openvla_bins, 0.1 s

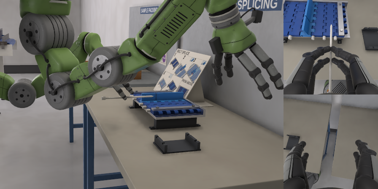R 237 -28 725, 41 81 42, 46 22 -86, 126, tips 18 -74 147, 18 74 147, -18 74 147, -18 -74 147. L -60 -3 1296, 55 76 34, 28 22 -93, 0, tips 19 6 146, 18 -7 146, -18 -9 146, -18 10 146. Base. Camera 427, 4 -97 -22

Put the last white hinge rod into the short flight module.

128 128 128 128 128 128 255 128 128 128 128 128 128 128 128 128 128 128 128 117 127 142 128 128 128 0 128 128 128 128 128 128 128 128 128 128 128 128 128 128 128
